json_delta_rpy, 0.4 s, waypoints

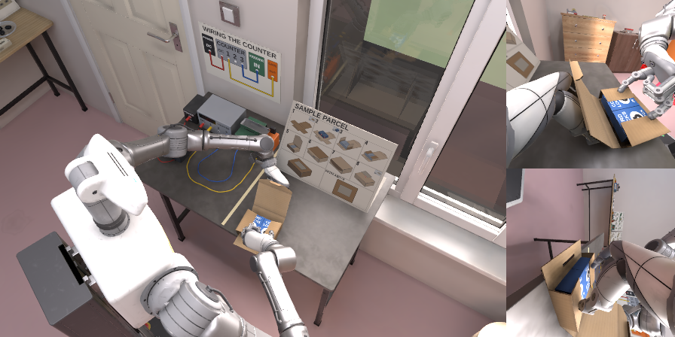R 453 22 47, 58 51 -64, -63 77 3, 50, tips 11 5 133, 16 96 135, 7 47 79, -11 44 69. L 563 80 46, -60 -27 -75, -41 91 0, 24, tips 15 -23 122, 17 -79 124, 6 -47 80, -11 -43 71. Base. Camera 51 -558 1463, 33 47 -82, 79 -62 -4

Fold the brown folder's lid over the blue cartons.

{"right": {"position": {"x": 0.0, "y": -0.5, "z": -2.8}, "rotation": {"roll": 0.1, "pitch": 0.5, "yaw": 0.0}, "grip": 0.47, "thumb": {"thumb_x": 0.3, "thumb_y": 0.9, "thumb_z": 0.2}, "index": {"index_x": 0.5, "index_y": 0.0, "index_z": 0.1}, "middle": {"middle_x": 0.0, "middle_y": 0.0, "middle_z": 0.1}, "ring": {"ring_x": 0.0, "ring_y": 0.2, "ring_z": -0.6}}, "left": {"position": {"x": -15.1, "y": -7.1, "z": 12.8}, "rotation": {"roll": 1.9, "pitch": -3.5, "yaw": -0.1}, "thumb": {"thumb_x": 0.1, "thumb_y": 0.4, "thumb_z": 0.7}, "index": {"index_x": 0.0, "index_y": 0.1, "index_z": 0.0}, "middle": {"middle_x": 0.0, "middle_y": 0.0, "middle_z": -0.6}, "ring": {"ring_x": 0.0, "ring_y": 0.0, "ring_z": -0.6}}, "base": {"forward": 0.2, "left": 0.1, "turn_left": 0.0}}
